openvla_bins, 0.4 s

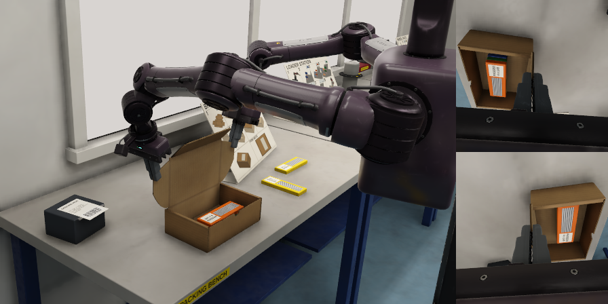R 15 -26 1586, -27 96 12, 75 28 -59, 2. L -189 60 1339, 12 79 60, -83 -25 50, 2. Base. Camera 737, 4 -93 -36

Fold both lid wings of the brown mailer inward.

137 132 119 125 178 149 7 140 131 123 131 79 109 7 128 128 128
